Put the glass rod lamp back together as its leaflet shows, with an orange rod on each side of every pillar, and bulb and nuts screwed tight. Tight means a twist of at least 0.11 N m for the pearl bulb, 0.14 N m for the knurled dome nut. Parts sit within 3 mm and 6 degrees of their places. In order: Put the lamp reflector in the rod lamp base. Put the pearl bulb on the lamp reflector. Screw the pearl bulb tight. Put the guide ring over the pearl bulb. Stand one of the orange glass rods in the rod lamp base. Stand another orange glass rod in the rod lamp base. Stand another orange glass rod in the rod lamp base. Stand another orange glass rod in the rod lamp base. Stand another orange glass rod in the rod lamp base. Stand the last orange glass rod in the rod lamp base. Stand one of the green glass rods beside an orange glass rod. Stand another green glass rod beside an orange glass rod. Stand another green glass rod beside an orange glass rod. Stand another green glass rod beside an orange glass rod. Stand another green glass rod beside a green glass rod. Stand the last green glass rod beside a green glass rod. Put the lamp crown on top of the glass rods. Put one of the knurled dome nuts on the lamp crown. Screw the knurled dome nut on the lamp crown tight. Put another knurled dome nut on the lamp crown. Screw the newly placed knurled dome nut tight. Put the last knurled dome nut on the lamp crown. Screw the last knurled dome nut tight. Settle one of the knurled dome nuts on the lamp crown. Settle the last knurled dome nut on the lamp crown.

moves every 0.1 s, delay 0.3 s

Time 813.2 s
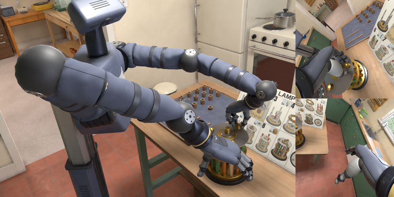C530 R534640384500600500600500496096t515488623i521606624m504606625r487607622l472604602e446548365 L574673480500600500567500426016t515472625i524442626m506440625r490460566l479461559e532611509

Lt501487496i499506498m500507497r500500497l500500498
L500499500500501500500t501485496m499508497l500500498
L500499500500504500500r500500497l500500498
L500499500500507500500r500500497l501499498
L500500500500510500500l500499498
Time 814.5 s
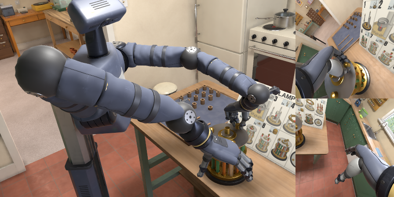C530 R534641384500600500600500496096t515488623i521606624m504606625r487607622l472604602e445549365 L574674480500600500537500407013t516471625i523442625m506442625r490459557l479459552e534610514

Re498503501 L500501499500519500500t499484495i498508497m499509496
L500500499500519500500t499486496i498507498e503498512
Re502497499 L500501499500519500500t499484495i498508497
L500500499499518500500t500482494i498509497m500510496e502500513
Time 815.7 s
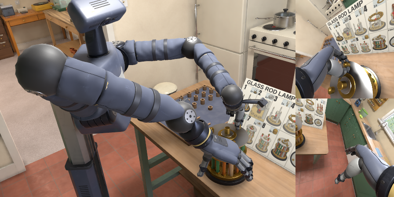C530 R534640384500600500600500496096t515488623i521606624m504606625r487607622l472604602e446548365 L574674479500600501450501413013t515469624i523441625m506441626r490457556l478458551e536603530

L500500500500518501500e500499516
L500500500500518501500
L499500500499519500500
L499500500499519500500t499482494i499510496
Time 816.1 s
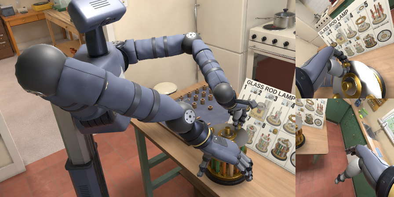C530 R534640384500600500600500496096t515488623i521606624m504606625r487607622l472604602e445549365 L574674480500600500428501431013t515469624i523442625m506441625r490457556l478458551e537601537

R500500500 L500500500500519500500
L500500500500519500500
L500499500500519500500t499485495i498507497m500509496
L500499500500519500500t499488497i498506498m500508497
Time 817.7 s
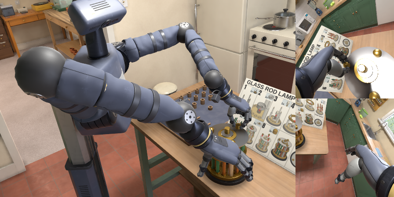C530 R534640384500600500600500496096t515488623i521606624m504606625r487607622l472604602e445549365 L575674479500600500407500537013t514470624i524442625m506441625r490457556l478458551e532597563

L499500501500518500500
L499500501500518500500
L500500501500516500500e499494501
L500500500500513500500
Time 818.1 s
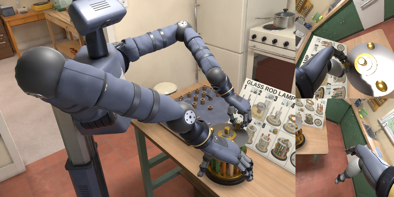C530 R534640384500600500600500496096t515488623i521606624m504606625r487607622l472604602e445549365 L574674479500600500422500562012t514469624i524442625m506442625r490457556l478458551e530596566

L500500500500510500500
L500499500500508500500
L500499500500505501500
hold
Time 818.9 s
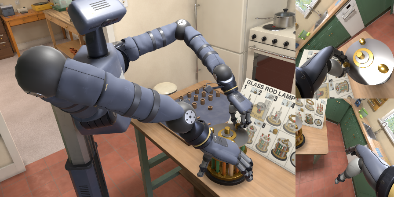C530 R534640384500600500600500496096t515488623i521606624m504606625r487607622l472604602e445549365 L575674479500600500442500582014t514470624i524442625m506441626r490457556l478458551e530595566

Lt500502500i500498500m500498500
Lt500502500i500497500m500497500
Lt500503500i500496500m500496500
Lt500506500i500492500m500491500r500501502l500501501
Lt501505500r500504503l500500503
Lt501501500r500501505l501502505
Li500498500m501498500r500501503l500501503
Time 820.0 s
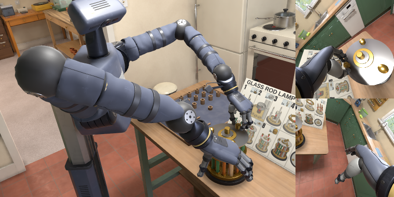C530 R534640384500600500600500496096t515488623i521606624m504606625r487607622l472604602e445549365 L574674479500600500442500582029t515475624i524432625m506431626r490459561l478460556e530595566

Lr500500501
Lr500500501
L500500500500499500500
L499500500500496500500
L499500500500493500500
L500499500500490499500
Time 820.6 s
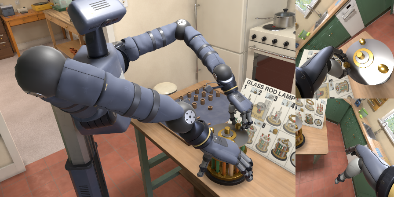C530 R534640384500600500600500496096t515488623i521606624m504606625r487607622l472604602e445549365 L574674479500600500442500581029t515475624i524432625m507431626r490460566l478461559e530595566

L500499500500487500500
L499500501500484500500
L500500501500482500500
L500499500500481500500
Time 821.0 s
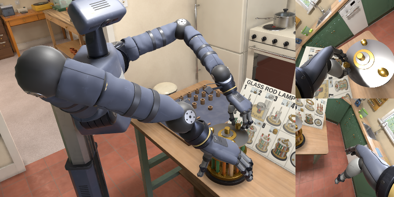C530 R534640384500600500600500496096t515488623i521606624m504606625r487607622l472604602e445549365 L574674479500600500432500574029t515475624i524432625m507431626r490460566l478461559e530594566

L500500500500481500500
L500500500500481500500
L500500500500481500500
L500500500500481500500
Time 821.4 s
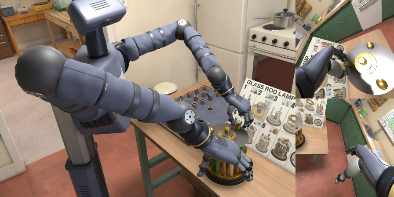C530 R534640384500600500600500496096t515488623i521606624m504606625r487607622l472604602e445549365 L574673479500600500415500553029t515475624i524432625m507431626r490460566l478461559e531595564

L500501500501482500500
L500500500501482500500
L500500500500481500500
L500500500500481500500
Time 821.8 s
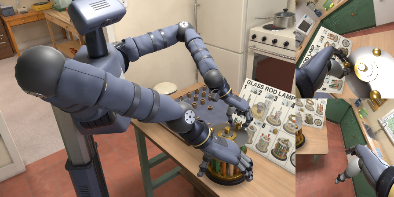C530 R534640384500600500600500496096t515488623i521606624m504606625r487607622l472604602e445549365 L574674479500600499404500527029t515475624i524432625m507431626r490460566l478461559e533596559

L499500500500481500500e503498483
L500500500500481500500
L500499500501481500500
L500500500501482500500
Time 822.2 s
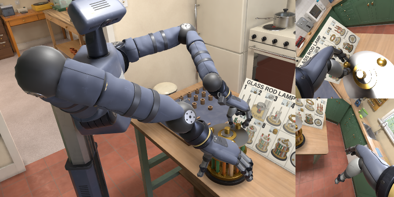C530 R534640384500600500600500496096t515488623i521606624m504606625r487607622l472604602e445549365 L574674479500600499400500498029t515475624i524432625m507431626r490460566l478461559e534597553

L500500500500482500500
L500500500500481500500
L500500500500481500500
L500501500500481500500
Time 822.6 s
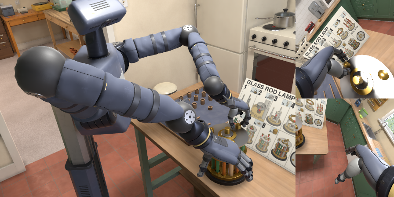C530 R534640384500600500600500496096t515488623i521606624m504606625r487607622l472604602e445549365 L574674479500600500405500470029t515475624i524432625m507431626r490460566l478461559e536598546

L500500500500481500500
L500499500501482500500
L500500500501482500500
L499500500500481500500
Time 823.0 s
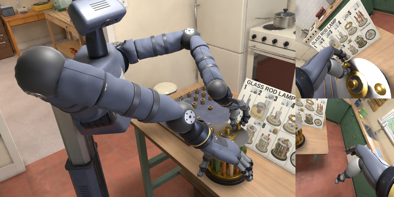C530 R534640384500600500600500496096t515488623i521606624m504606625r487607622l472604602e445549365 L574674479500600499417500444029t515475624i524432625m507431626r490460566l478461559e536600539

L499500500500481500500
L500500501500481500500
L500500501500482500500
L500500501500482500500
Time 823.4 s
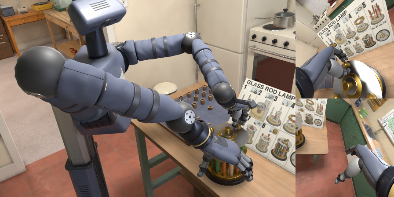C530 R534640384500600500600500496096t515488623i521606624m504606625r487607622l472604602e445549365 L574674479500600500436500423029t515475624i524432625m507431626r490460566l478461559e536602533

L500500501500481500500
L500500501500481500500
L499500500500481500500e499516490
Re501499499 L500500500500481500500
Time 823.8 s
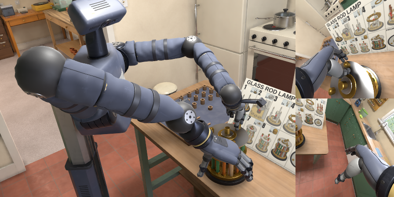C530 R534640384500600500600500496096t515488623i521606624m504606625r487607622l472604602e445549365 L574674480500600500461500408029t515475624i524432625m507431626r490460566l478461559e536605528

L500500501500482500500e498512490
L500500501500482500500
L499502500500481501500
L500499500500481500500
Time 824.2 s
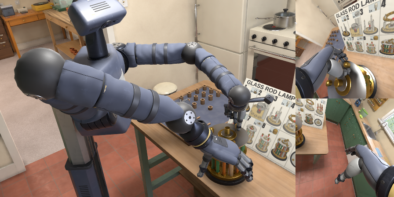C530 R534640384500600500600500496096t515488623i521606624m504606625r487607622l472604602e445548365 L574673480500600500489500401029t515475624i524432625m507431626r490460566l478461559e536610523

L500499500500482500500e497498488
Re499500500 L500500500500482500500e497494487
L500500500500481500500
L499500500500481500500e497498489
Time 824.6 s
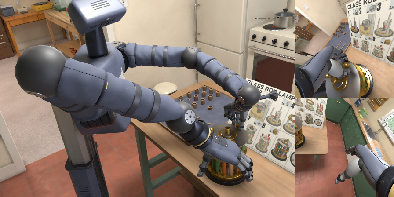C530 R534640384500600500600500496096t515488623i521606624m504606625r487607622l472604602e446548365 L574674480500600500514500401029t515475624i524432625m507431626r490460566l478461559e535613519

L499499500500482500500
L500500500500482500500e497498489
Re499501500 L500500500500484500500
L501499500500487500500
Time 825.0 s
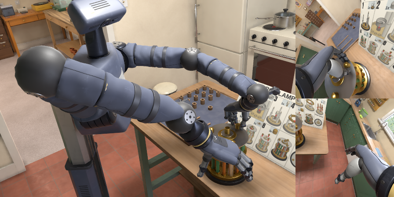C530 R534640384500600500600500496096t515488623i521606624m504606625r487607622l472604602e446548365 L574674480500600500544500410029t515475624i524432625m507431626r490460566l478461559e533611513

L500500500500490500500
L499501500500493500500
L500499501500495500500e500497499
Re500500500
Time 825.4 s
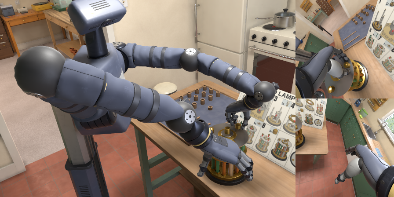C530 R534640384500600500600500496096t515488623i521606624m504606625r487607622l472604602e445549365 L574674479500600500563500422029t515475624i524432625m507431626r490460566l478461559e532611509

L500499500
hold
hold
hold
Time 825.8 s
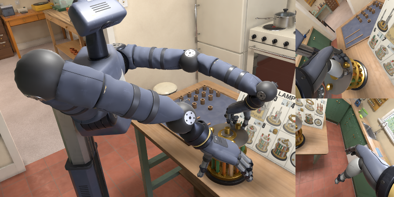C530 R534640384500600500600500496096t515488623i521606624m504606625r487607622l472604602e445548365 L574673480500600500568500426029t515475624i524432625m507431626r490460566l478461559e532610508

Lt500496500i500503500m500505500
Lt500495500i500504500m500506500
Lt500495500i500504500m500506500
Lt500495500i500504500m500506499
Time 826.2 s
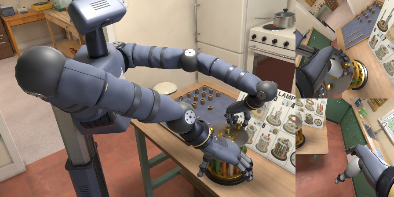C530 R534640384500600500600500496096t515488623i521606624m504606625r487607622l472604602e445549365 L574674480500600500568500426028t515475624i524432625m507432626r490460566l478461559e532610508

Lt500501500i500504501m500506500
Li500504500m500506500
Li500505500m499500500
Li500507499m500499499
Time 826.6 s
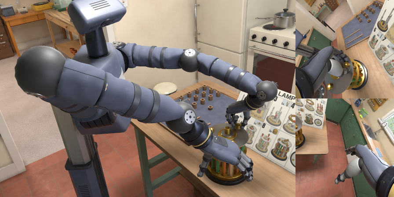C530 R534640384500600500600500496096t515488623i521606624m504606625r487607622l472604602e445549365 L574674479500600500568500426018t515471625i524437625m507439626r490460566l478461559e532610508

hold
Lt500497499i499501499m500502499
Lt501492498i498502499m500505499r500500499l501500499
Lt501490498i498503499r500500497l501500497
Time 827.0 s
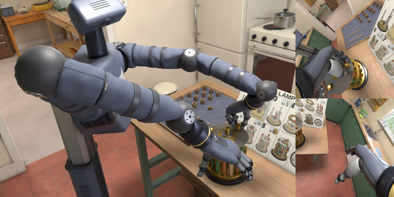C530 R534640384500600500600500496096t515488623i521606624m504606625r487607622l472604602e445549365 L574674480500600500568500426017t515473625i525442626m507439625r490460566l478461559e532610508

L500500500500503500500i499505498m500505498e501502504
Re500500500 L499501500500506500500t501490498i499506498m499505498r500500497
L499500500500509500500t500488497i499506498m499506497r500500497l500500498e502501507
Re503495499 L500500500500511500500t500486496i499506498m499506498l500500498
L500500500500514500500t499488497m500505498r500500497l501499498e503500509
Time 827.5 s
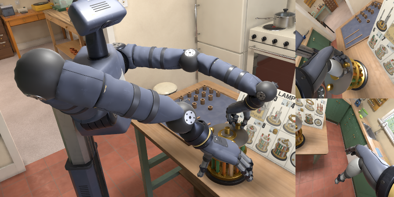C530 R534640384500600500600500496096t515488623i521606624m504606625r487607622l472604602e445550365 L574674480500600500564500423014t516471624i524442625m506441625r490460563l479461557e532610509

Re501498500 L500501500500517500500t499487496m500505498r500500497l501499498e503501510
L500499500500519500500t499489497l500499498e504504512
Re503495499 L500500500500519500500t499487496r500499497l500500498
L500499500500519500500t499489497l500500498e503497512
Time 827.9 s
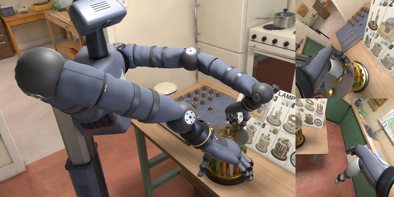C530 R534641384500600500600500496096t515488623i521606624m504606625r487607622l472604602e445550365 L574674480500600500547500412013t516470624i524442625m506442625r490460560l479460554e533610512

Re502496499 L500499500500519500500t499487496l500499498
L499499501500519500500t499489497r500499499e503501514
L500500501500519500500t499487496
L500499501499518500500t500486496i498507498m500506498r499499499
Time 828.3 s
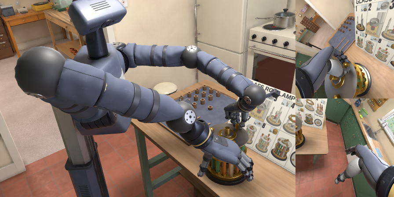C530 R534641384500600500600500496096t515488623i521606624m504606625r487607622l472604602e445549365 L574674480500600500520500402013t515470624i524442625m506441625r490459557l479460552e534609517

L500499501499519499500t500484495i498508497m500507497r499499499l500499500e503500514
Re498502501 L500499501500519500500t499489497i499505498m500505498
L500499500500519500500t499487497i499506498r500499499e502496512
Re497503502 L500498500500519500500t499489497i499505498e502484510
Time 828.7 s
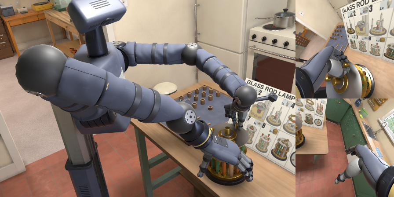C530 R534640384500600500600500496096t515488623i521606624m504606625r487607622l472604602e446547364 L574674480500600500491500400013t515470624i523442625m506442625r490458556l478459551e535609523

L500499501500518500500
L499498501500518500500
L499499501500519500500t500488496
L499499501500519500500t500486496i499506498m500506498
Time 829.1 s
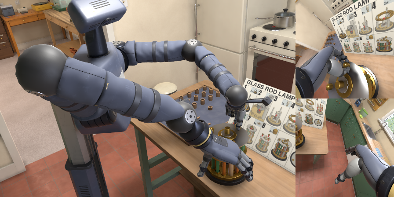C530 R534641384500600500600500496096t515488623i521606624m504606625r487607622l472604602e445549365 L574674480500600500464500407013t514470624i524442625m506442625r490457556l478458551e536605527

L499499501500519500500t500485495i499507497m500507497
L500499500500519500500t499484495i499508497
L500499500499519500500
L499499501499519500500i498507498
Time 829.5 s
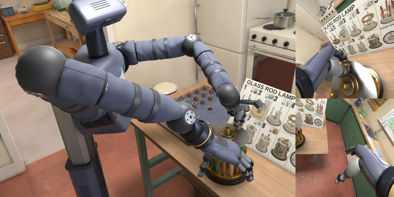C530 R534640384500600500600500496096t515488623i521606624m504606625r487607622l472604602e445549365 L574674480500600500438500421013t515470624i524442625m506442625r490457556l478458551e537602533

L499498501500518500500t499490497i498504499m500505498
L499498500500518500500t499489497i498505499
L500499500500519500500t500487496i498507497m500506497
L500499501499519500500t500485496i498508497m500507497
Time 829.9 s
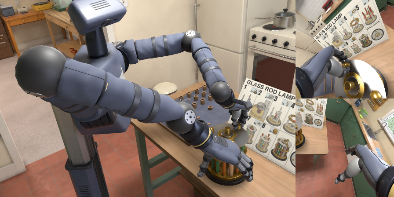C530 R534640384500600500600500496096t515488623i521606624m504606625r487607622l472604602e445549365 L574674480500600500421500439013t514470624i524442625m506442625r490457556l478458551e536600538

L499499501499519500500t500484495m500508497
L500499501500519500500
L500499501500519500500t500485495
L500499501500518500500
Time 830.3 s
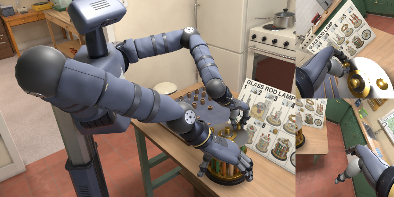C530 R534640384500600500600500496096t515488623i521606624m504606625r487607622l472604602e445549365 L574674479500600500406500467013t514469624i523442625m506441625r490457556l478458551e536598546

L500499501500518500500
L500499501499519500500
L500499501499519500500
L500499501500519500500
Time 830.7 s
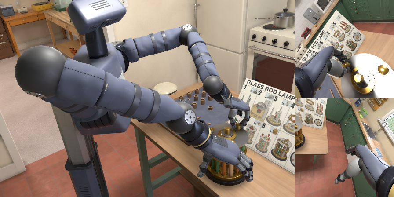C530 R534640384500600500600500496096t515488623i521606624m504606625r487607622l472604602e445549365 L574674479500600500400500495013t515470624i523442625m506441625r490457556l478458551e534597552

L500499501500519500500
L500499501500519500500
L500499502500518501500
L500500502500518501500
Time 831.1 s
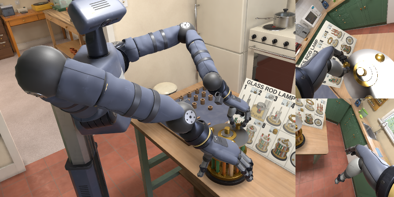C530 R534640384500600500600500496096t515488623i521606624m504606625r487607622l472604602e445549365 L574674479500600500403500524013t514469624i523442625m506441625r490457556l478458551e533596559

L500500501500519500500
L500499501499519500500
L500499502499518501500
L499500502500518501500
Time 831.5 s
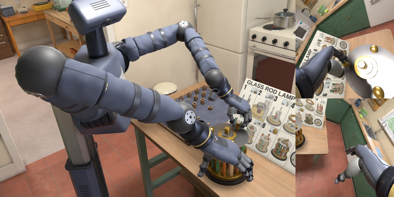C530 R534640384500600500600500496096t515488623i521606624m504606625r487607622l472604602e445549365 L574674479500600501414500551013t515469624i523442625m506441625r490457556l478458551e531595564

L500500501500517500500
L500500501500514500500
L500499501500512500500
L501499501500509500500t499487496i499507498m500508496
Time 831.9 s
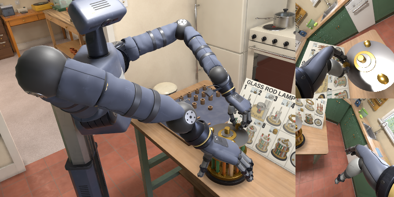C530 R534641384500600500600500496096t515488623i521606624m504606625r487607622l472604602e445549365 L574674479500600500431500572013t515469624i523442625m506441625r490457556l478458551e530594566

L501500501500506501500t499486495i499508497m500509495
hold
L500499501m499509496
Li498507498
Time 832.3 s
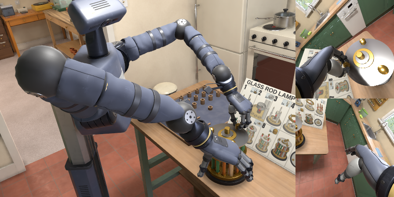C530 R534640384500600500600500496096t515488623i521606624m504606625r487607622l472604602e445549365 L574674479500600500442500581013t514469624i524442625m506441625r490457556l478458551e530595566

hold
Lt500489497i499505498m500507497
Lt500496499i500502499m500502499
Lt500501500i500500499m500499500
Lt500502500i500498500m500498500
Lt500503500i500497500m500497500
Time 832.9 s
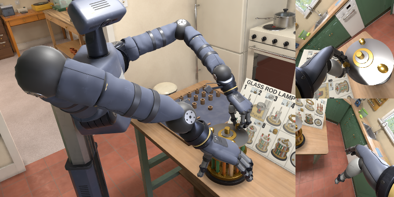C530 R534640384500600500600500496096t515488623i521606624m504606625r487607622l472604602e445549365 L574674479500600500442500582013t514470624i524442625m506441625r490457556l478458551e530595567

Lt500504500i500496500m500496500
L500500500t500505500i500491500m500492500r500501504l501502503
Lt501502500i499491500l500501503
Li499495500r500502507l500501504
Lr500501504l500501502
